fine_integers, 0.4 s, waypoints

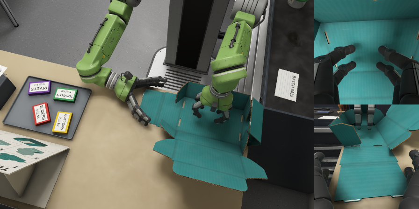R 535 -38 23, 8 96 -26, 100 -7 5, 126, tips 18 -85 141, 18 85 140, -18 85 140, -18 -84 140. L 539 149 47, 0 0 -100, 5 100 0, 42, tips 18 29 147, 18 -29 146, -18 -29 146, -18 29 147. Base. Camera 965 71 841, -45 -11 -88, -27 96 2
53462,-3777,2341,-14408,-14016,-11615,12610,1825,-8492,14055,1842,8477,14027,-1842,8451,14038,-1842,-8417,14002,53917,14893,4703,807,31392,16,4197,1813,2899,14689,1842,-2897,14638,-1842,-2922,14634,-1842,2855,14657,0,0,0

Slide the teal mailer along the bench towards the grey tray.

53545,-4337,2778,-14364,-13957,-11638,12610,1825,-8596,13952,1842,8621,13932,-1842,8597,13943,-1842,-8496,13983,53834,15168,4441,808,31370,31,4371,1815,3062,14692,1842,-3053,14635,-1842,-3078,14631,-1842,3074,14661,16,-19,-6
